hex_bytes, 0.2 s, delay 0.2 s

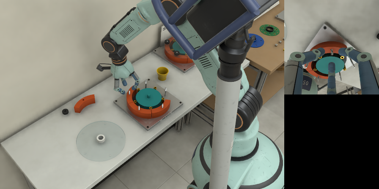R -57 1005 1011, 16 99 2, 59 -12 80, 37, tips 0 -26 146, 22 14 146, -23 13 147. Base. Camera 1932, 0 72 69, 100 -1 0

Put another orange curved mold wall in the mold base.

7FC8077FE800800800B828007D07FE8248137FF7E481C806800800800
